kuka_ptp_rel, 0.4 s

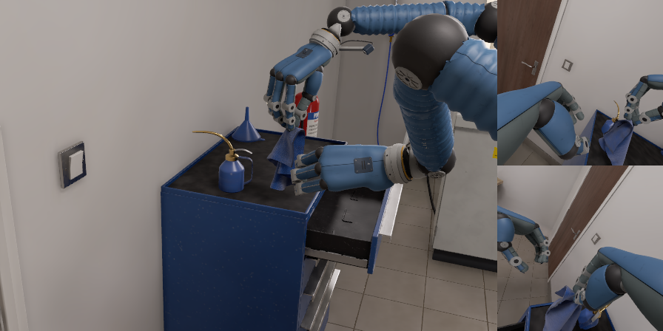R joints 130 51 48 80 -37 -51 -48, 766 -372 397, 10 6 -99, 57 82 10, 0, tips 28 64 198, 38 87 201, 7 82 199, -22 81 194. L joints 120 -7 57 113 39 78 16, 652 -220 324, 54 -65 -54, -79 -61 -7, 50, tips 27 -38 197, 37 -113 200, 7 -114 199, -22 -117 194. Torso joints 334. Camera 411 1042 840, 30 -88 -37, -94 -33 4

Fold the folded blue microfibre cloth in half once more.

R: PTP_REL {A1 3.59, A2 -0.02, A3 -3.50, A4 0.79, A5 -1.41, A6 1.14, A7 7.62}
R: GRIP(0.4)
L: PTP_REL {A1 -4.98, A2 -3.93, A3 -0.20, A4 -4.72, A5 -3.64, A6 6.34, A7 9.29}
L: GRIP(55.9)
